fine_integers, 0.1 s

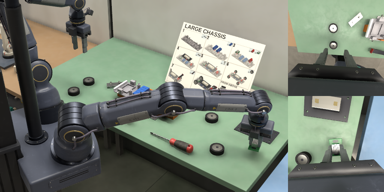R 675 -447 58, 21 15 -97, 58 -82 0, 21. L 310 329 218, 0 0 -100, 37 -93 0, 48. Base. Camera -327 -1349 1101, 42 73 -54, 86 -51 -1
67486,-44695,5768,-28965,-9171,-3767,2098,30954,32870,21797,30853,5862,-57,4831,0,0,0

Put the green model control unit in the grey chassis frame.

67436,-44662,6941,-28969,-9184,-3771,0,30966,32876,21789,30848,5861,-56,4831,-6,-5,0
